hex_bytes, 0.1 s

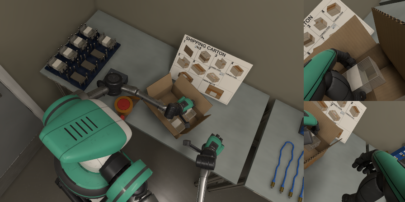R 348 1063 267, 9 99 11, 62 -14 77, 62, tips 15 8 125, 21 86 125, 4 86 126, -13 86 122, -27 88 109. L 293 1200 503, 16 98 13, -75 21 -62, 51, tips 15 -12 124, 24 -77 125, 7 -77 125, -10 -43 56, -22 -42 51. Base. Camera 2122, 7 91 42, 100 -8 0

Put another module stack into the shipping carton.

80080080080080080059380080080080080080080080080080080080080080080080082889C800800800A11800800800800800800800800800800800800800800800800800800
